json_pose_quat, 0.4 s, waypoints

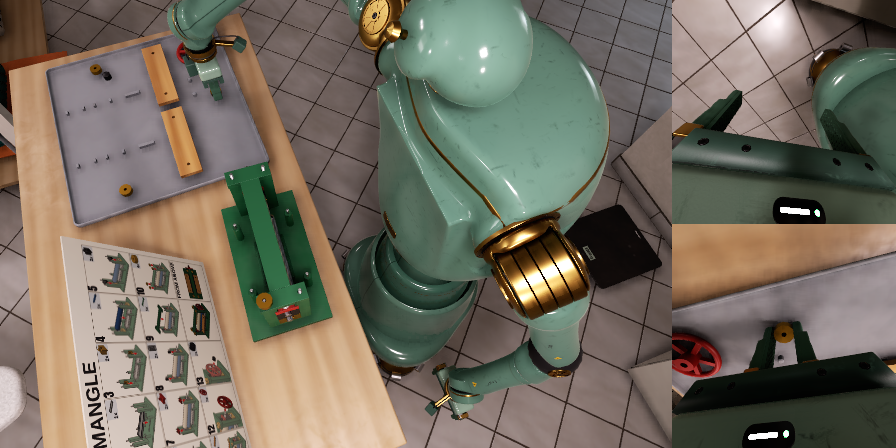R 406 -486 882, 0 0 -100, -3 100 0, 25. L 75 344 423, 1 1 -100, 0 -100 -1, 110. Base. Camera 402 331 1765, -15 -39 -91, -94 35 1
{"right": {"position": [0.406, -0.486, 0.882], "rotation": [0.001, -0.017, 1.000, 0.001], "gripper": 0.025}, "left": {"position": [0.075, 0.344, 0.423], "rotation": [0.003, -1.000, 0.000, -0.005], "gripper": 0.110}, "base": [0.000, 0.000, 0.000]}

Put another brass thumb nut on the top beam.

{"right": {"position": [0.406, -0.482, 0.945], "rotation": [0.002, -0.017, 1.000, 0.001], "gripper": 0.000}, "left": {"position": [0.075, 0.343, 0.423]}}
